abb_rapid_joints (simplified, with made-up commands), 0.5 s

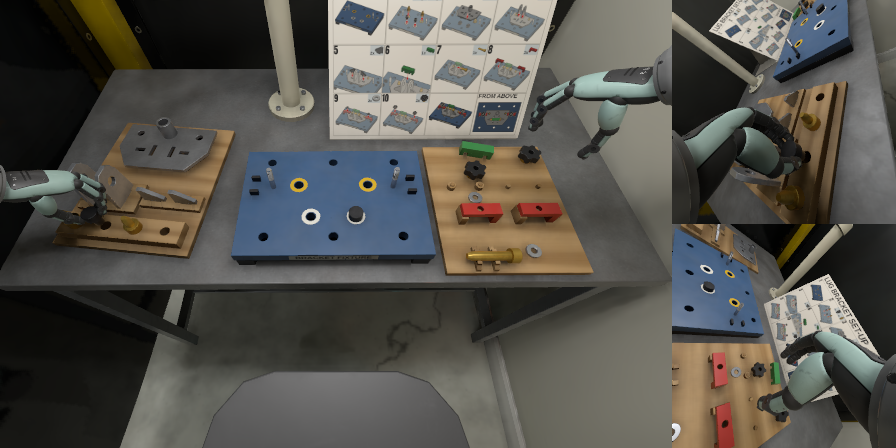R joints 42 90 -21 113 118 -72 14, 481 -314 194, 0 -1 -100, 76 65 -1, 60, tips 13 3 104, 18 76 105, 3 76 105. L joints 0 83 3 107 119 -63 -18, 428 410 75, 0 0 -100, -71 70 0, 20, tips 13 -23 104, 20 -55 105, 5 -55 105. Torso joints 205. Base. Head 0 50. Camera 156 1 509, 50 0 -87, 0 -100 0
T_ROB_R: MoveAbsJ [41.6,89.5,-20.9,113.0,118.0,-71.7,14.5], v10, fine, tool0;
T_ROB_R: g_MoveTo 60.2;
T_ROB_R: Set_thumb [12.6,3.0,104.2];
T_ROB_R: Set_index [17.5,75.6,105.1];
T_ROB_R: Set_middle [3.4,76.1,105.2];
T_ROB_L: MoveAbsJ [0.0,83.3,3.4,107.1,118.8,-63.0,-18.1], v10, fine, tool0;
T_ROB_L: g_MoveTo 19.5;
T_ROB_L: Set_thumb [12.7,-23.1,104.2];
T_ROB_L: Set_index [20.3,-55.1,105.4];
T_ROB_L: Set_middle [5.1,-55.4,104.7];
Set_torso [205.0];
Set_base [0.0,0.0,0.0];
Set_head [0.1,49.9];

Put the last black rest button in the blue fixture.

T_ROB_R: MoveAbsJ [41.6,89.5,-20.9,112.9,118.0,-71.7,14.4], v10, fine, tool0;
T_ROB_R: g_MoveTo 60.1;
T_ROB_R: Set_thumb [12.8,3.1,104.1];
T_ROB_R: Set_index [17.5,76.0,105.0];
T_ROB_R: Set_middle [3.0,76.0,105.2];
T_ROB_L: MoveAbsJ [4.7,91.4,3.2,115.1,119.9,-61.7,-6.0], v150, fine, tool0;
T_ROB_L: g_MoveTo 4.8;
T_ROB_L: Set_thumb [13.5,-32.7,101.8];
T_ROB_L: Set_index [19.4,-49.2,104.0];
T_ROB_L: Set_middle [5.0,-51.0,103.1];
Set_base [0.0,0.1,0.0];
